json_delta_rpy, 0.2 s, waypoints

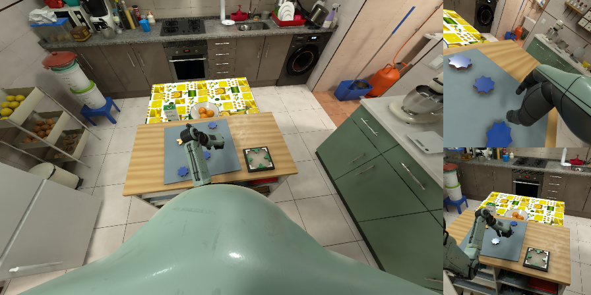R 607 32 84, 11 2 -99, 36 -93 3, 31, tips 20 22 149, 20 90 150, 8 53 90, -13 48 80. Camera 100 -1 847, 54 -1 -84, -2 -100 0

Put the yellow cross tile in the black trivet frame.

{"arm": {"position": {"x": 18.3, "y": 47.2, "z": 1.2}, "rotation": {"roll": 0.1, "pitch": 1.2, "yaw": 3.3}, "thumb": {"thumb_x": 0.2, "thumb_y": 0.4, "thumb_z": 0.0}, "index": {"index_x": -0.1, "index_y": -0.3, "index_z": -0.1}, "middle": {"middle_x": 0.5, "middle_y": -0.2, "middle_z": -0.6}, "ring": {"ring_x": 0.0, "ring_y": 0.0, "ring_z": 0.1}}}
